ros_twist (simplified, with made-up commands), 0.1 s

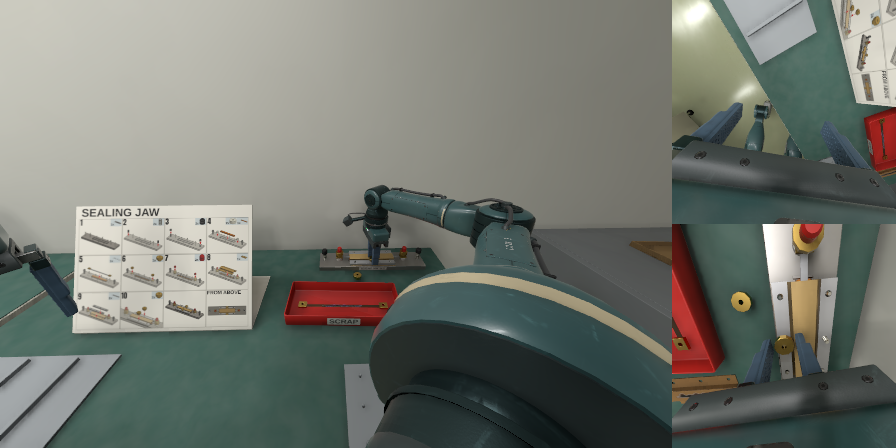R 364 -611 873, -1 -1 -100, 75 -67 0, 32. L 479 44 1088, 0 0 -100, 0 -100 0, 110. Base. Head -51 28. Camera 86 -71 1310, 55 -69 -47, -78 -63 0

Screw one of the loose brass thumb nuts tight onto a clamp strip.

right_twist: {linear: {x: -0.004, y: 0.001, z: 0.002}, angular: {x: 0.07, y: -0.05, z: 2.21}}
right_gripper: {position: 0.032}
left_twist: {linear: {x: 0.000, y: 0.000, z: 0.000}, angular: {x: 0.00, y: 0.00, z: 0.00}}
left_gripper: {position: 0.110}
cmd_vel: {linear: {x: 0.000, y: 0.000}, angular: {z: 0.00}}
head: {pan: 0.00, tilt: 0.00}
